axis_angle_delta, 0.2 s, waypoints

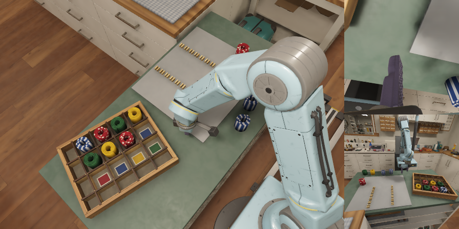R 481 -38 106, 0 -1 -100, 48 -88 0, 68. Base. Camera 259 210 910, 34 -29 -89, -75 -66 -7

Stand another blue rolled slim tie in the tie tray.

position: -2.9 -3.3 0.0; gripper: 6.4
base: 0.0 0.0 0.0
